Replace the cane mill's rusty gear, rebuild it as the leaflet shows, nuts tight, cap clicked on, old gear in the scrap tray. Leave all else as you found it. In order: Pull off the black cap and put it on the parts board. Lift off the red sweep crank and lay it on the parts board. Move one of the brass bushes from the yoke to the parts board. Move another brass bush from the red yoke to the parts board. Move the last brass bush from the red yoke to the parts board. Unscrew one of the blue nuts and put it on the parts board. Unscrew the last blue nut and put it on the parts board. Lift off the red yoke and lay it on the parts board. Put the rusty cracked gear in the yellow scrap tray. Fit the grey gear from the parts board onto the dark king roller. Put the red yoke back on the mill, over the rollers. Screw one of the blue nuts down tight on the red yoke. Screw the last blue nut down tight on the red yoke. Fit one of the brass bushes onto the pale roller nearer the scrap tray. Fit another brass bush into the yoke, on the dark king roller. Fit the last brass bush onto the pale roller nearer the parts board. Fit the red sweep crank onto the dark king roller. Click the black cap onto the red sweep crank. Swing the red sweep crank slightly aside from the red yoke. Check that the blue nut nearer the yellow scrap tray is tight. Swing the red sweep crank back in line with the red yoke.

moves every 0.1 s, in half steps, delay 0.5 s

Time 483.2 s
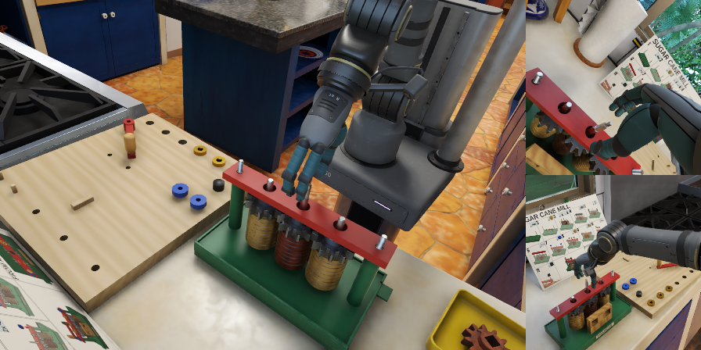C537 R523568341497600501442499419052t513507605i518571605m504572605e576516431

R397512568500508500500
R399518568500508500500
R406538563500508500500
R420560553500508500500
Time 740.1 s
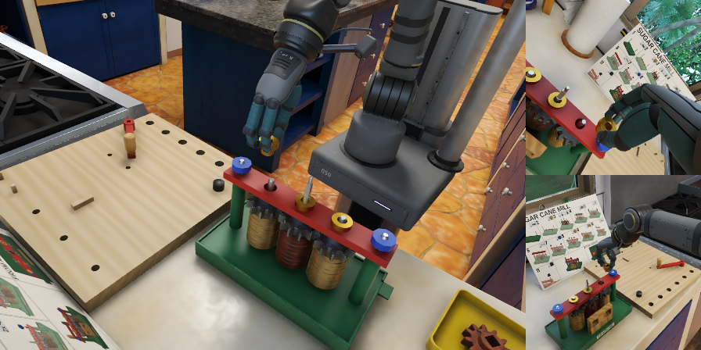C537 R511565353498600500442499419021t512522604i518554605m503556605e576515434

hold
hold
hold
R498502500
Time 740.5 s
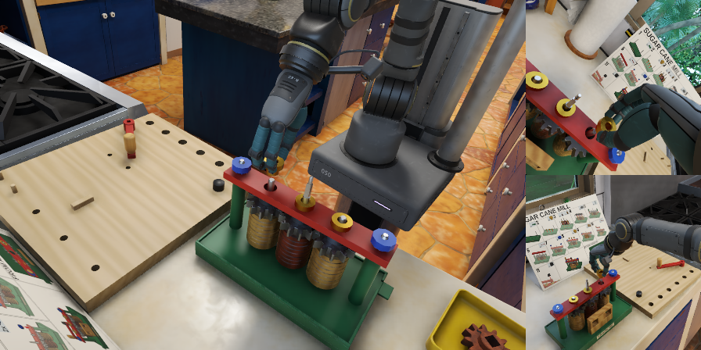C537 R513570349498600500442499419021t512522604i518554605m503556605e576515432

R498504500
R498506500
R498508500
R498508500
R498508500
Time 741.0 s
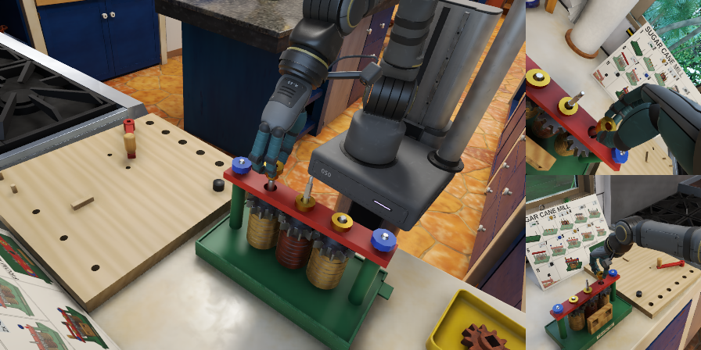C537 R513571349498600500442499419021t512522604i518554605m503556605e575515432

R498506500
R498506500
R498506500
R498506500t502512497m501494498
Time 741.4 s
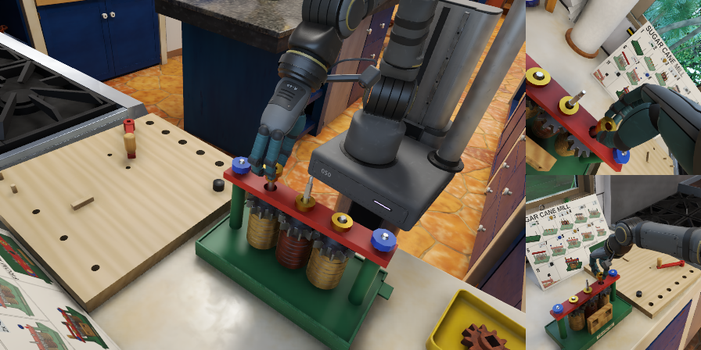C537 R512573349498600500442499419021t512522604i518554605m503556605e575516431

R498506500
R498506500
R500508500
R500508500
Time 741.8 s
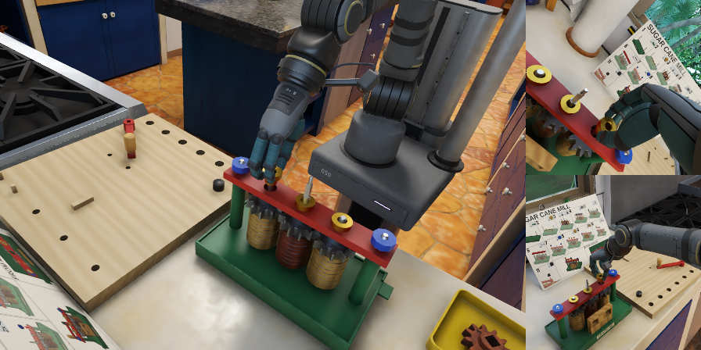C537 R512574349498600500442499419021t512522604i518554605m503556605e575516431

R500508500
R498506500
R498506500
R498506500
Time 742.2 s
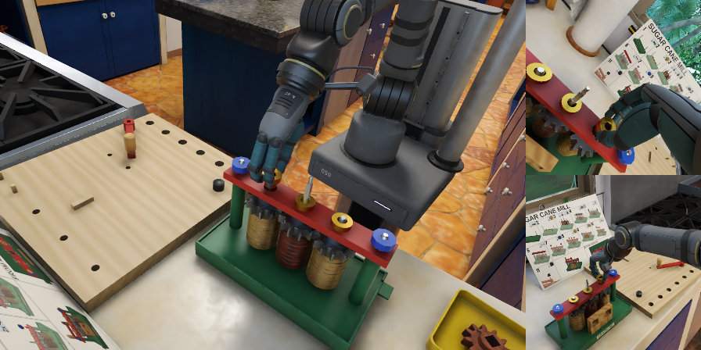C537 R512575349498600500442499419021t513522605i518554605m504555605e575516431

R498506500
R498506500
R498508500
R498508500
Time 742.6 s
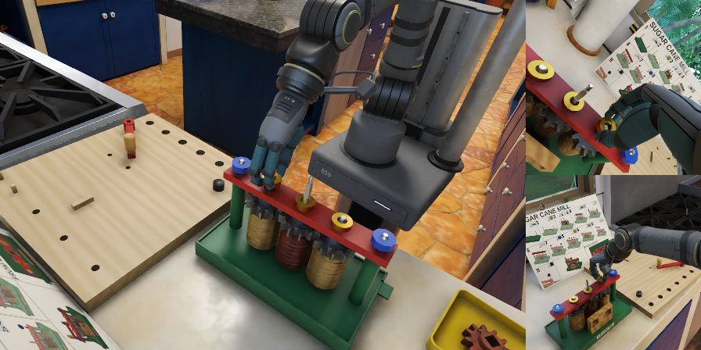C537 R512577349498600500442499419021t513522605i518554605m504555605e575516430

R498508500
R498508500
Rt500509499i499495499m500496499
hold
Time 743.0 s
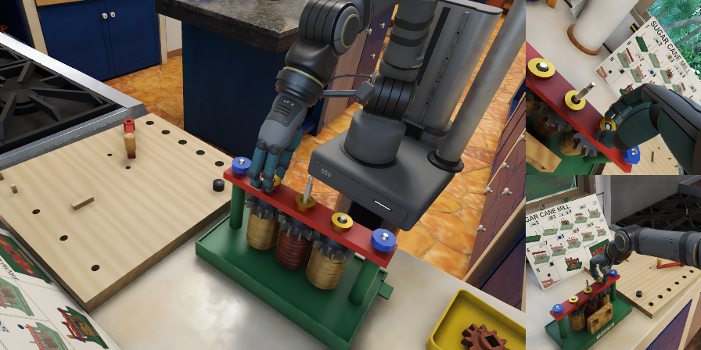C537 R512578349498600500442499419020t513522605i518554605m504555605e575516430

R498500500t500510498i499494498
Rt500511497
hold
hold
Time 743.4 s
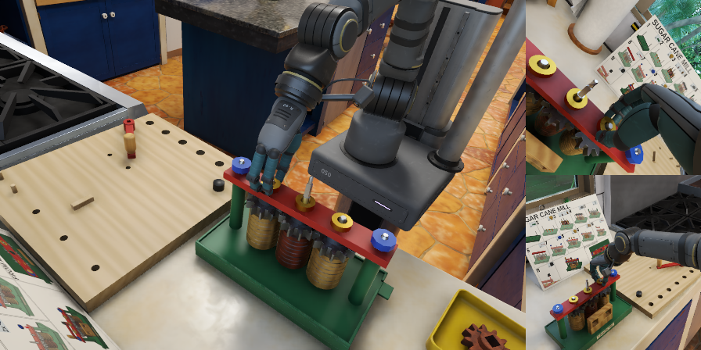C537 R512579349498600500442499419021t514521605i518554605m504555605e575516430

hold
hold
Rt500507499i500497499m500497499
Rt500501500i500499500m500499500
Rt500499500i500501500m500501500
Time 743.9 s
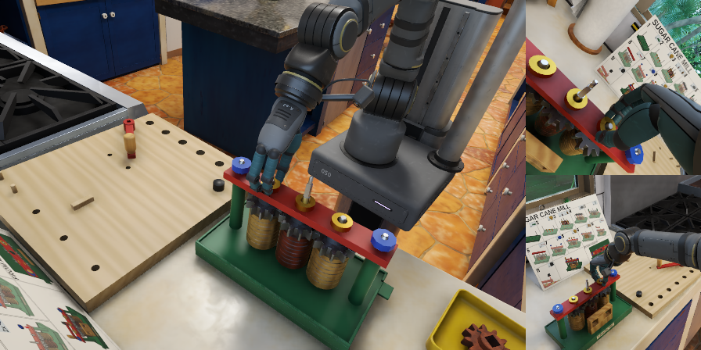C537 R512579349498600500442499419021t513521605i517554605m503555605e575516430

Rt500499500i500502500m500502500
Rt500498500i500502500m500503500
Rt500498500i500503500m500503500
Rt500493499i500507500m500508500
Rt500493499i500509500m500509500
hold
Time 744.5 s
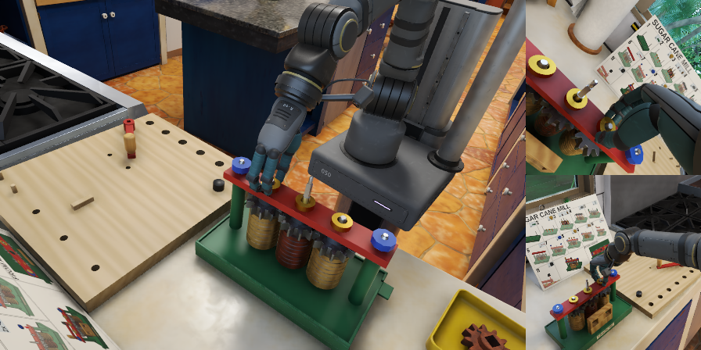C537 R512579349498600500442499419023t513520605i517555605m503556606e575516430

Ri500504500
hold
hold
hold
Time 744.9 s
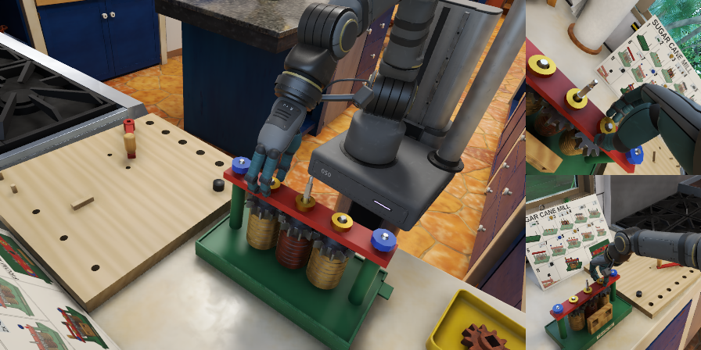C537 R512579349498600500442499419030t513517605i517559605m503560606e575516430

hold
R500494502t500502500i500499500m500499499
R500488502t500507500i500496500m500498500
R500474502t500502500i500499500m500499500
R498464502t500505500i500497500m500498500
R493450505t499499500i500501500m500499500
R484444514
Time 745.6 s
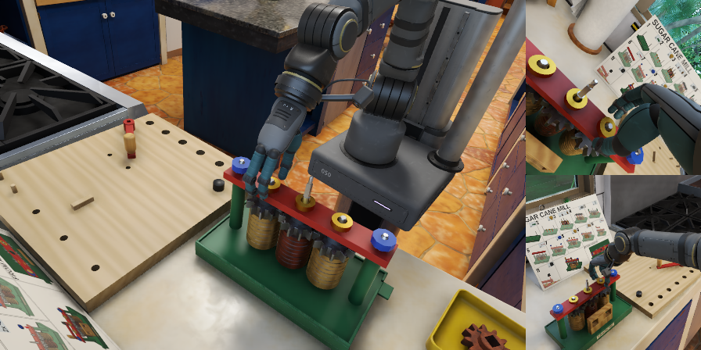C537 R512579349498600500442499419042t513511604i517566605m503567605e575516430

R463454533500502500500
R442474554500504500500
R421494569502510500500
R412504576502518500500
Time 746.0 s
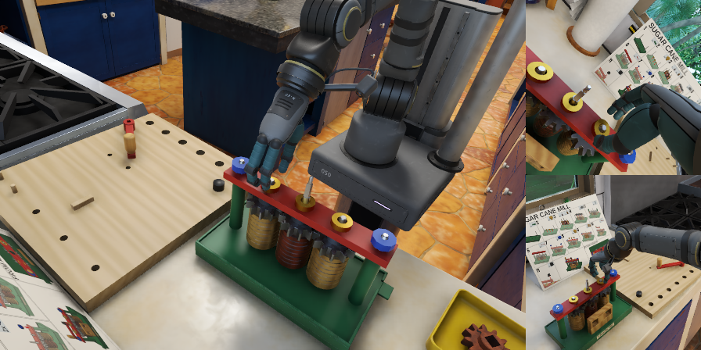C537 R512575349498600500442499419035t513516604i517563605m503565605e575516431

R410508580504522503500
R412510580504524503500
R412508580504522503500
R412508580504522503500
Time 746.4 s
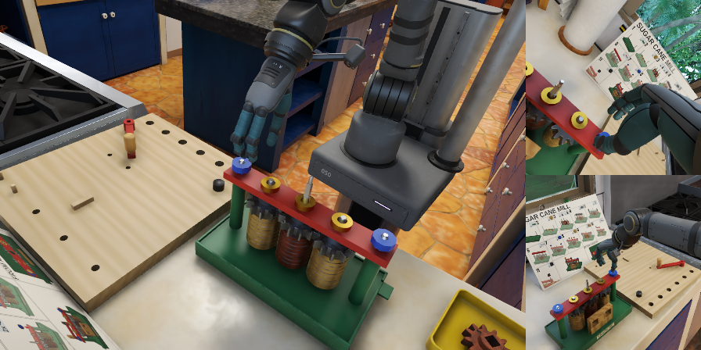C537 R506568356498600500441499419037t513515604i517564605m503564605e575515432

R411508582504522503500
R411508582504524503500
R411508582502524502500
R410508580502524502500
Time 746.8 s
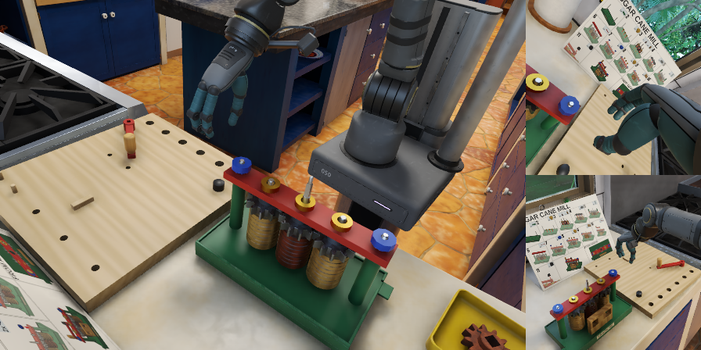C537 R490569370498600502431500428037t513515604i517564605m503564605e572516432

R410510580504522503500
R410510580504522503500
R412514580504522503500
R414518578503524505500
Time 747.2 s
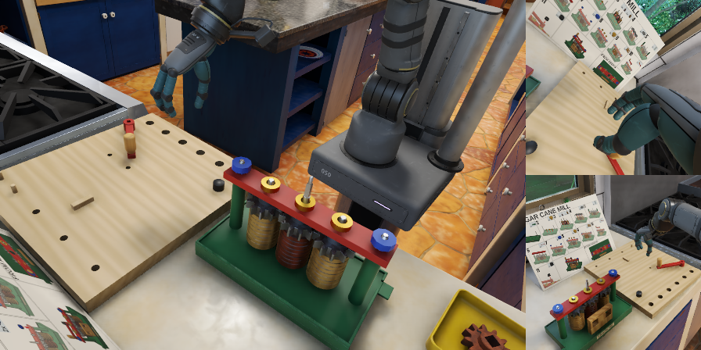C537 R476570382497600504423501436037t513515604i517564605m503564605e567517429

R419536573503524505500
R428554564503524505500
R444574549504522503500
R463584531504518503500
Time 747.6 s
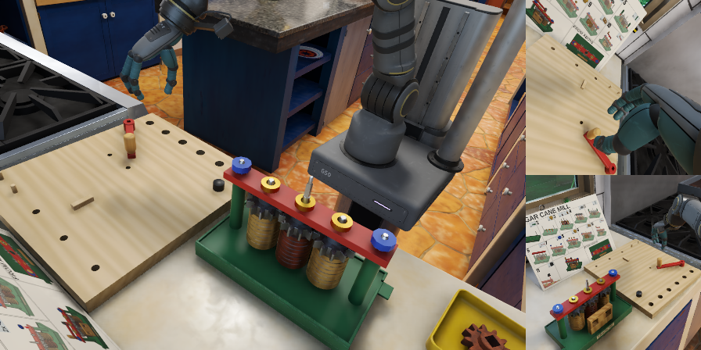C537 R458572398497600507414501449037t513515604i517564605m503564605e558521425

R480586515502512502500
R491578507
R496564501e490514488
R498552500
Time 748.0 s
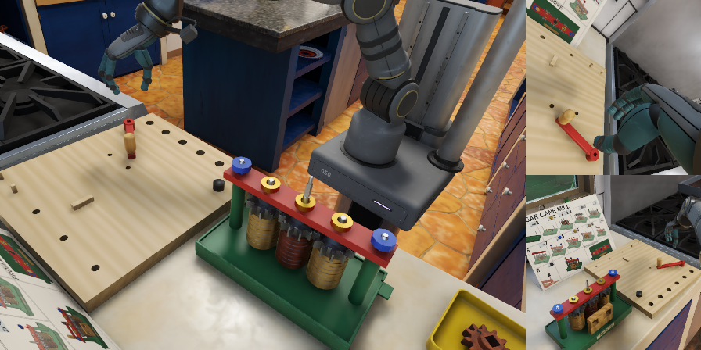C537 R444579411496600509407500462037t513515604i517564605m503564605e547527424

R498536498
R500524500
hold
hold
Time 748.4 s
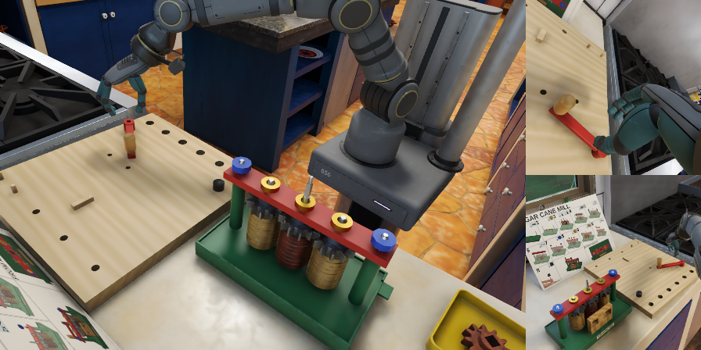C537 R441593414496599510405500469037t513515604i517564605m503564605e543531422

hold
hold
hold
hold
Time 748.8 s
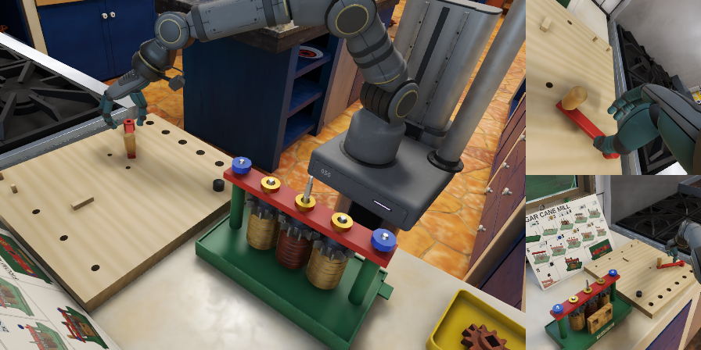C537 R440600414496599510405500469037t513515604i517564605m503564605e541533421

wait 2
R500502500
R500506500t500505500i500497500m500498500
R500514500t500502500i500498500
R502518502t500502500m500499500
R502522502t501505499i500496499m500498499
R502522502t500501500i500499500m500499500
R500524502t500504500i500497500m500498500
R498522502t500499501i500500501
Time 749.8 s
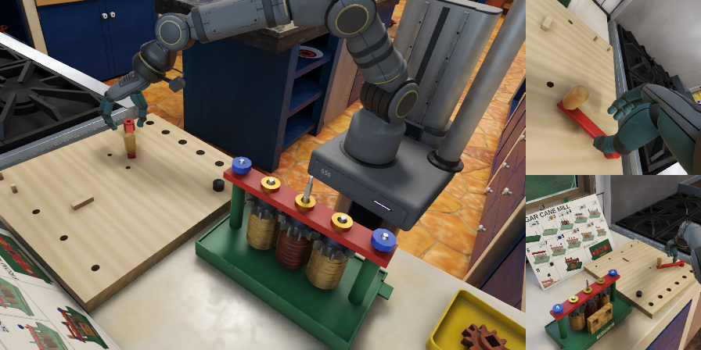C537 R441600414496599510405499469036t513515604i517564605m503564605e541533421

R498520502t500502500i500499500
R500514502t500498500i500501500
hold
R500502500
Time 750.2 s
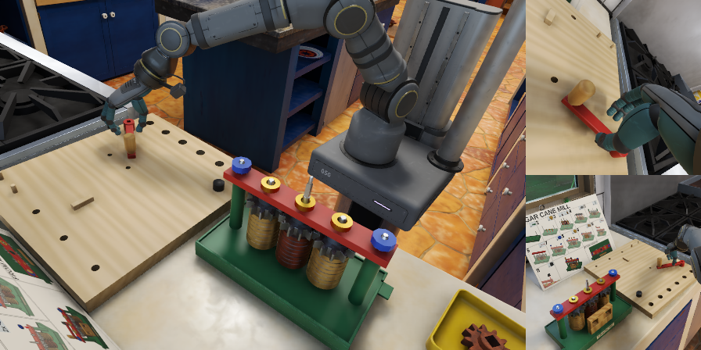C537 R441604414496599510405500469029t513519604i517560605m503562605e540534421

hold
hold
R500500500t500504500i500495500m500495500
R500502500
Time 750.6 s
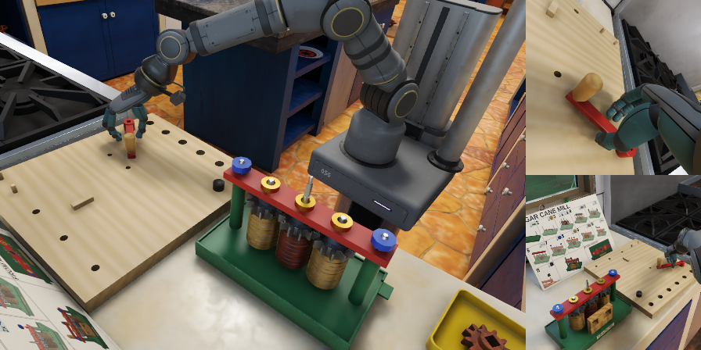C537 R441607414496599510405500469028t513520604i517560605m503561605e539535421

Rt500504500i500495500m500495500
Rt500504500i500495500m500495500
Ri500495500m500495500
Rt500503500i500495500m500495500
Rt500503500i500495500m500495500
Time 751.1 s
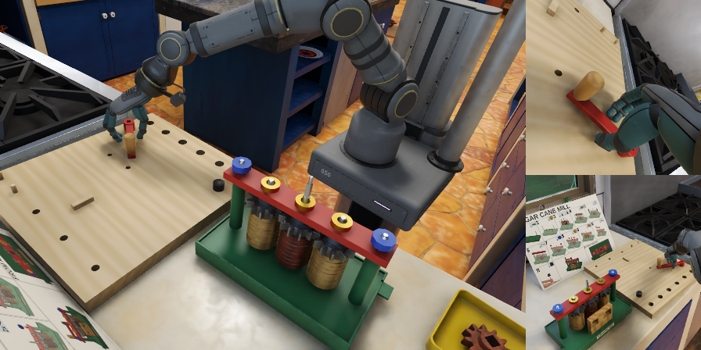C537 R441608414496599510405499469026t513520604i517559605m503558605e539535421

Rt500504500i500495500m500495500
Rt500503499i500497499m500499499
Rt501511497i500493497m500497498
Rt502519493i500489495m500495497
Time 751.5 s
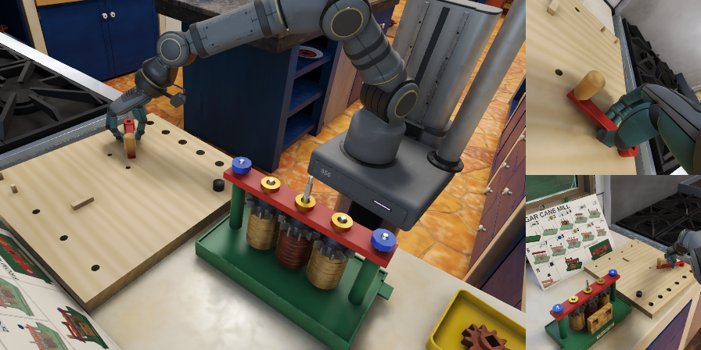C537 R441608414496599510405499469016t513524604i517553605m503552605e539535421

Rt502521492i500487495m500494497
Rt502521492i499487495m501493497
hold
Ri498486494
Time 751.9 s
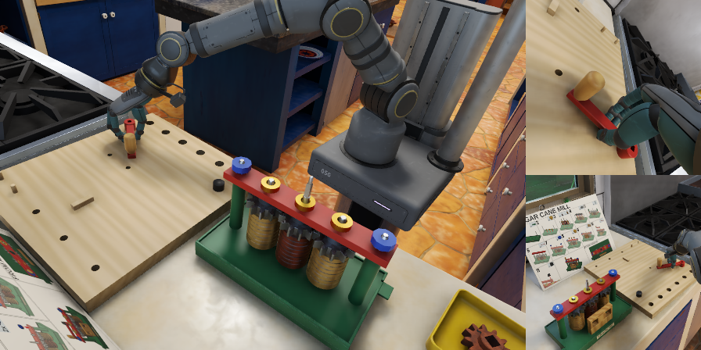C537 R441608414496599510405499469013t513524605i517550606m503550605e539535421

R498498500
R498496500
R500492502
R500486502498500500500
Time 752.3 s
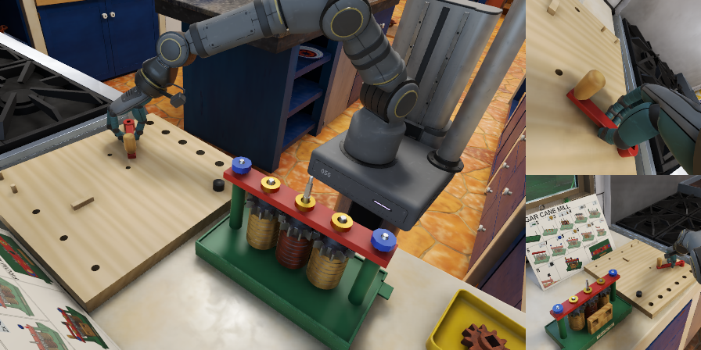C537 R441608414496599510405500469011t513526604i518549605m504550605e539535421

R500480502496500499500
R500478500492500497500
R500476500490500497500
R500476500490500497500
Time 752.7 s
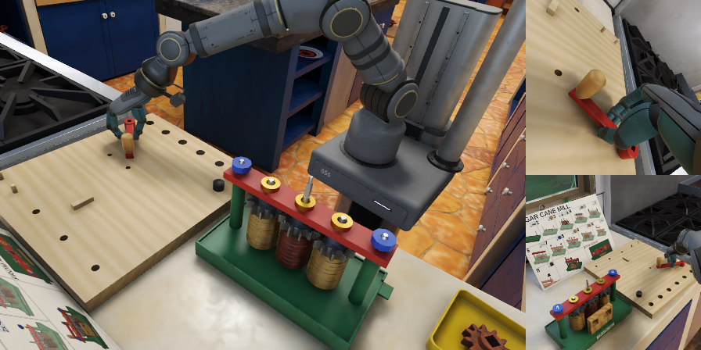C537 R440608414496599510405500469010t513526604i516549605m504549605e539535421

R498476502490500497500
R500482500492500497500
R500488502492500497500
R500492502496500499500
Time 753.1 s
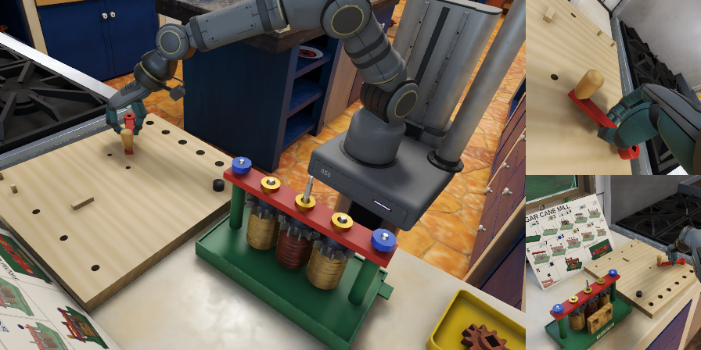C537 R441605414497600508405500469010t513526604i516549605m504549605e539534422

hold
hold
hold
R500496498t501520492
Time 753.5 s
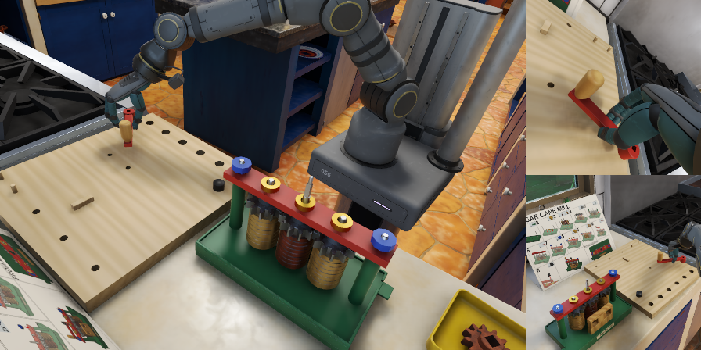C537 R441601414499600502405500469010t513526604i516549605m504549605e539533424

R500494498
R500486500
R500480500
R500472500
R500466500
R500458502
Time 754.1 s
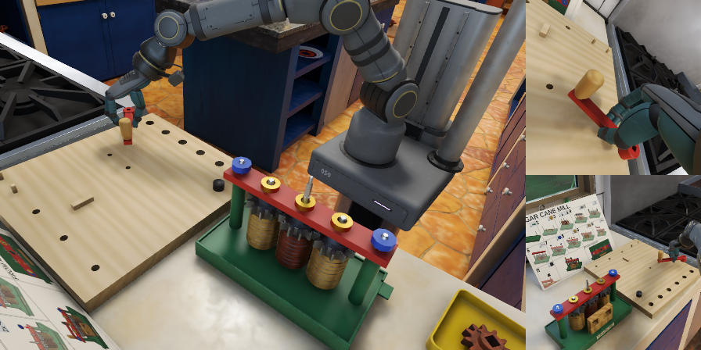C537 R440601414499600501405499469010t513526604i516549605m504549605e539533425

R498450500
R498442500
R500434500
R502426498
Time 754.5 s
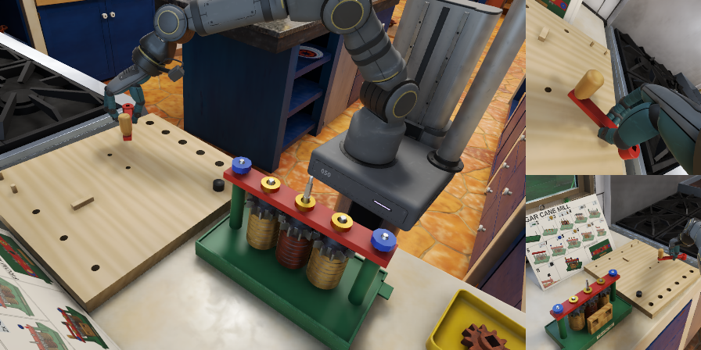C537 R440598414499600501405499469010t513526604i516549605m504549605e540532425

R507420495500498500500
R512414490500494500500t500520493
R521414483498488500500
R530418472498484500500
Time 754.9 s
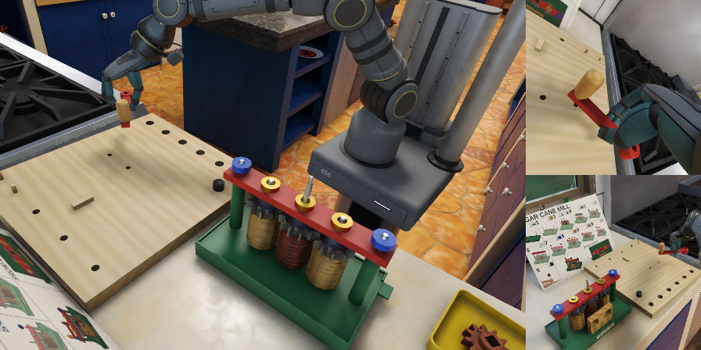C537 R440590414499600501405499469010t513526604i516549605m504549605e541531425

R542424464498484500500
R551438453498484500500
R560452446498484500500
R567468441498484500500
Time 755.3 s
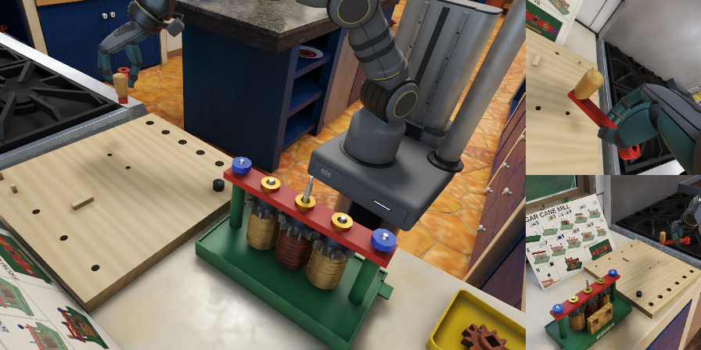C537 R441576414499600501405499468010t513526604i516549605m504549605e543530426

R571478440500484498500
R572488438500482498500
R572494438498482498500
R572498438498484500500
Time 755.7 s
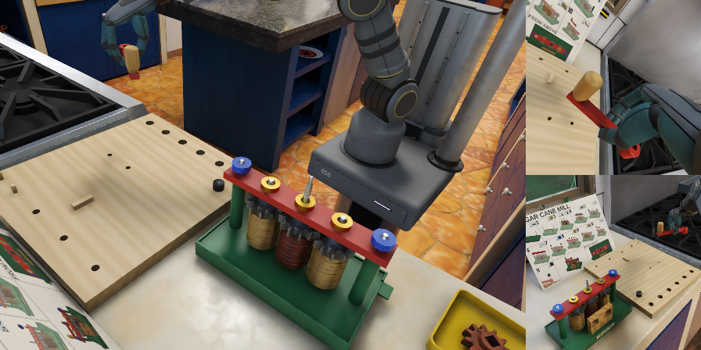C537 R448563408499600500409499459011t512526604i516549605m504549605e548526427

R572498438498484500500
R572498438498484500500
R572498438498482498500
R570498437498484498500
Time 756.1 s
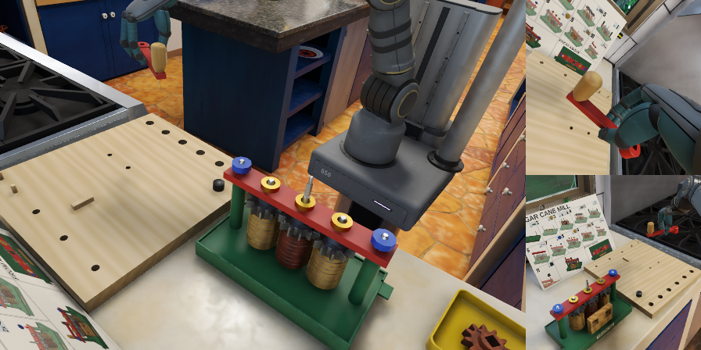C537 R460558397499600499413499450011t512526604i516549605m504549605e557521427

R570498437500484500500
R570498437500484500500
R572498438498482500500
R572498438498482498500
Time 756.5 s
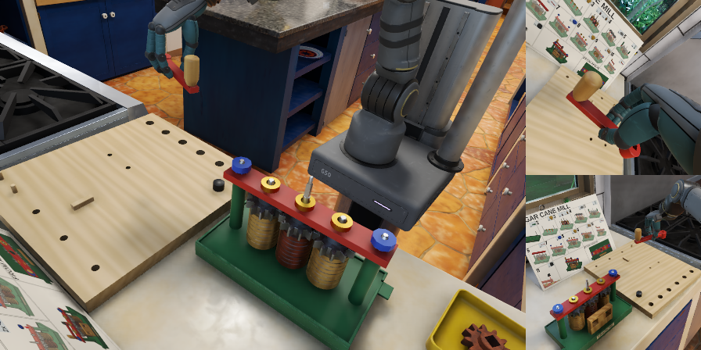C537 R473558386499600498419498441011t512526604i516549605m504549605e566517430

R572498438498484498500t502520492m499493497
R570498435498484500500
R568500437498484500500
R568500437498482500500i501486494m501494498
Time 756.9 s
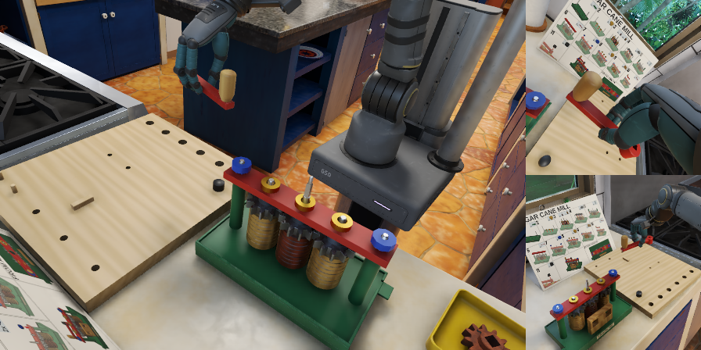C537 R486558375499600498425498434010t512526604i516549605m504549605e572516433

R572500438498482500500
R572500438498484500500
R571498440498486500500
R567498441500490498500t503520493i500487495m500493497
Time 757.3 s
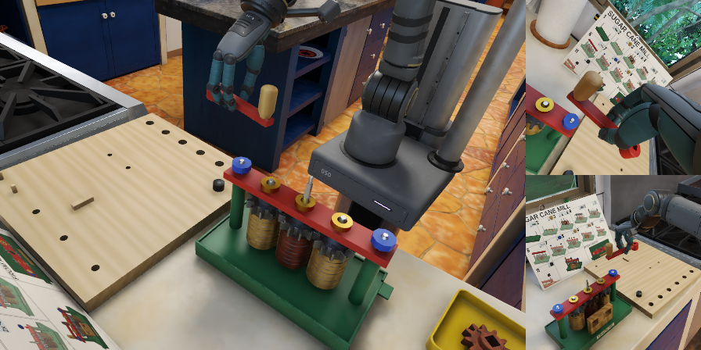C537 R499557364500600497432497426010t512526604i516549605m503549605e575515435

R563498444500494498500
R558498448
R553500453498498500500
R548500459
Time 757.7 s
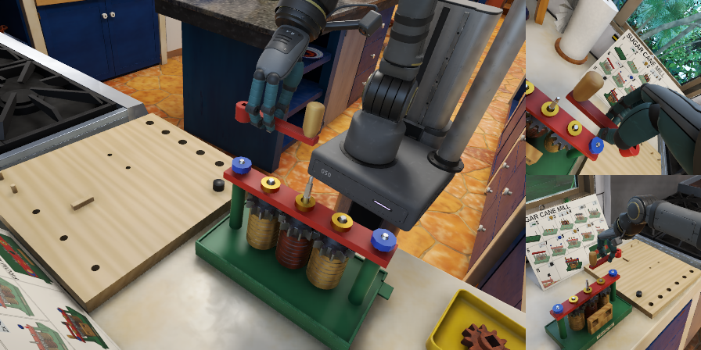C537 R511558353500600496440496420010t512527604i517549605m504550605e577515435

R542502464
R533510470
R524518477
R514524486
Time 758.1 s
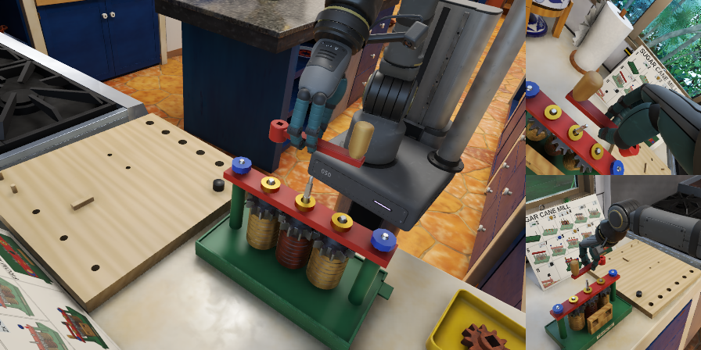C537 R523557343501600496444497417010t513527604i518549605m503550605e577515434

R507524493
R500518498
R500512500
hold
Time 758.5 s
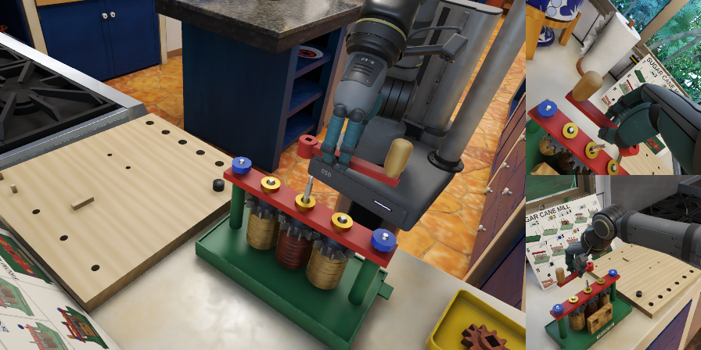C537 R531558336500600495445496417010t513526604i518549605m503550605e578515432

hold
hold
hold
hold
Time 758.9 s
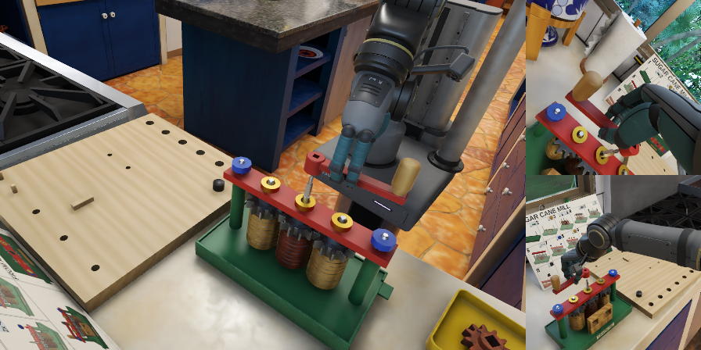C537 R533562334500600495445496417010t513526604i518549605m503550605e578516431

R496498501
hold
hold
R498500502
Rt504520492
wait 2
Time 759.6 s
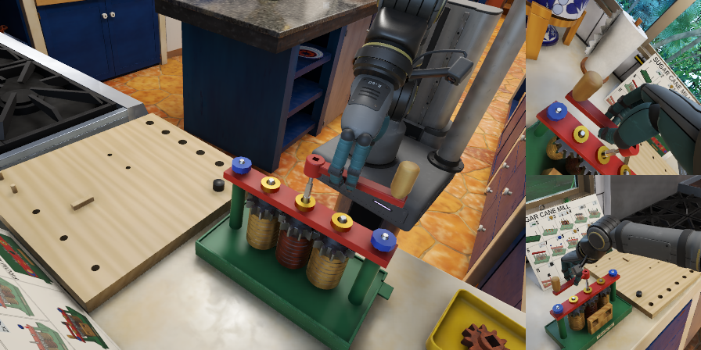C537 R533563334501600495445496417010t513526604i518549605m503550605e578515431

R498500500500502500500
R498502500500504500500
R498504500502506500500
R496506499502508502500
R496506499500508502500
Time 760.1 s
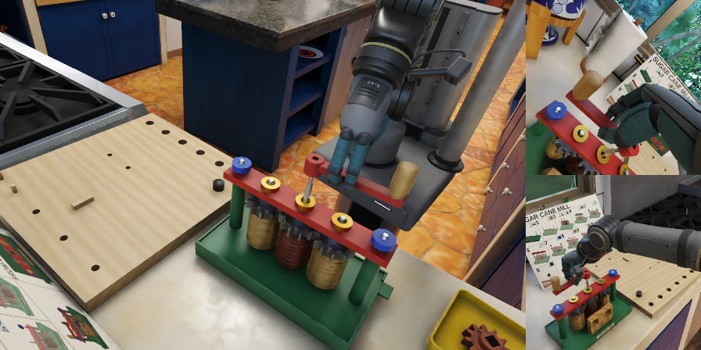C537 R533563335501600495445496417010t514527604i518549605m503550605e578515431

R498508498500508502500
R498506498500506500500
R498504500500506500500
R498502500
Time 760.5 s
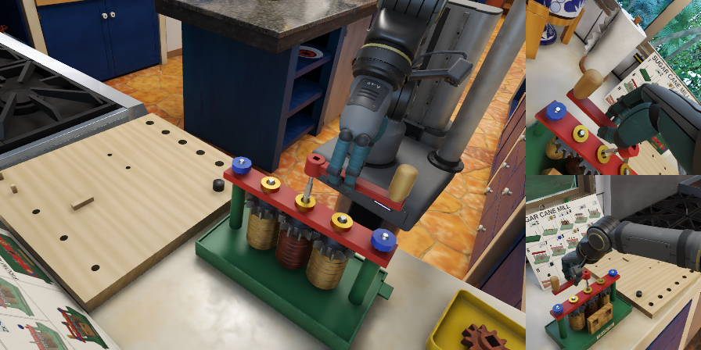C537 R533563334500600495443496418010t514527604i518550605m503550605e578516431

Rt501519493
hold
hold
R498498500500498500500
